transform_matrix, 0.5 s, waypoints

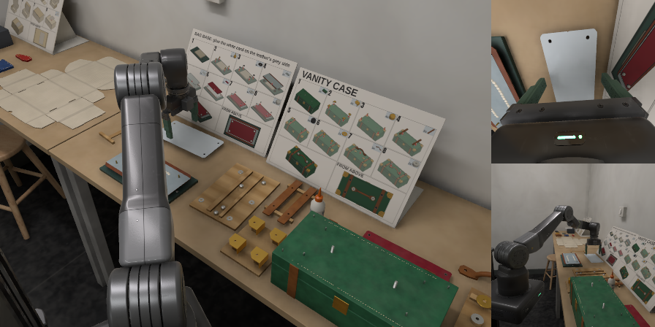R 377 672 49, 0 0 -100, 90 43 0, 110. Base. Camera 8 -428 834, 37 68 -64, 88 -48 0
matrix: -0.432 0.902 0.002 0.377 0.902 0.432 0.000 0.672 -0.001 0.002 -1.000 0.049; gripper: 0.110
base: 0.000 0.000 0.000

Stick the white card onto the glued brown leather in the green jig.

matrix: -0.432 0.902 0.002 0.374 0.902 0.432 0.000 0.672 -0.001 0.002 -1.000 0.020
